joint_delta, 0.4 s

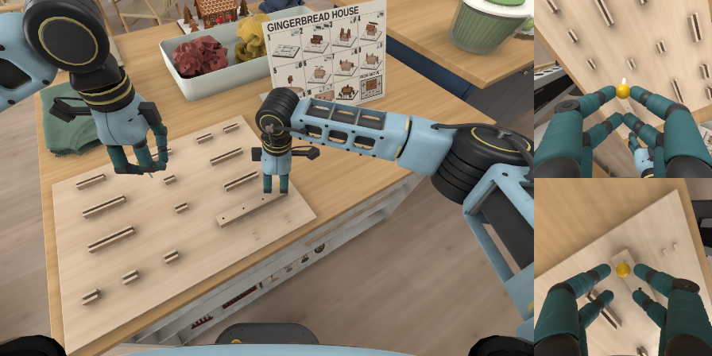R joints 75 17 -88 86 -104 86 69, 472 -19 64, 0 0 -100, -100 0 0, 26, tips 19 -22 131, 19 20 130, -19 20 130, -19 -20 130. L joints 84 57 -68 121 96 -106 -116, 397 203 240, 1 0 -100, 100 0 1, 13, tips 18 15 131, 19 -15 131, -19 -7 129, -19 7 128. Torso joints 731. Base. Head 0 55. Camera 126 1 580, 57 0 -82, 0 -100 0

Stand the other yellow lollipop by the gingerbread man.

R499502499501499498499505t500498501i500503501m500503501r500497501 L500500500500500500500487t500495498i500509497m500502499r500498499 B500500500
